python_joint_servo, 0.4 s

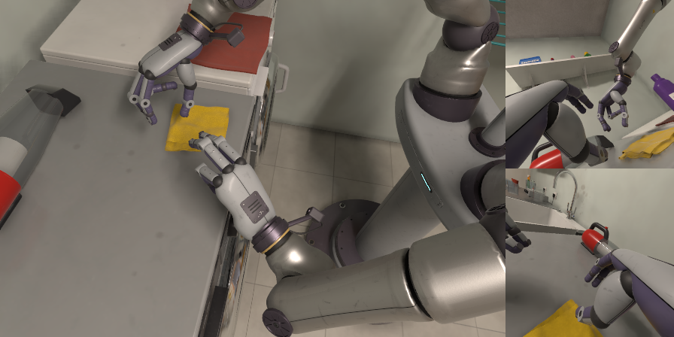R joints -17 52 67 3 20 -10, 707 -14 80, 8 31 -95, 92 35 19, 48, tips 17 20 137, 25 84 138, 5 84 138, -11 30 88. L joints 17 52 88 107 77 -150, 627 113 92, 56 -75 -36, -28 23 -93, 76, tips 16 -5 137, 27 -98 138, 5 -98 138, -11 -31 88. Camera 608 453 574, -9 -55 -83, -100 8 5
right.servo_j([-0.304, 0.899, 1.177, 0.058, 0.355, -0.168])
right.gripper.move(0.048)
right.move_thumb(0.017, 0.020, 0.137)
right.move_index(0.025, 0.084, 0.138)
right.move_middle(0.005, 0.084, 0.138)
right.move_ring(-0.011, 0.030, 0.088)
left.servo_j([0.293, 0.916, 1.534, 1.870, 1.341, -2.622])
left.gripper.move(0.076)
left.move_thumb(0.016, -0.005, 0.137)
left.move_index(0.027, -0.098, 0.138)
left.move_middle(0.005, -0.098, 0.138)
left.move_ring(-0.011, -0.031, 0.088)

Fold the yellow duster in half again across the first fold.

right.servo_j([-0.321, 0.652, 1.474, -0.304, 0.333, 0.205])
right.gripper.move(0.090)
right.move_thumb(0.016, -0.002, 0.137)
right.move_index(0.027, 0.104, 0.138)
right.move_middle(0.005, 0.104, 0.138)
left.servo_j([0.296, 0.645, 1.637, 1.741, 1.117, -2.307])
left.gripper.move(0.090)
left.move_thumb(0.016, 0.001, 0.137)
left.move_index(0.027, -0.105, 0.138)
left.move_middle(0.005, -0.105, 0.138)
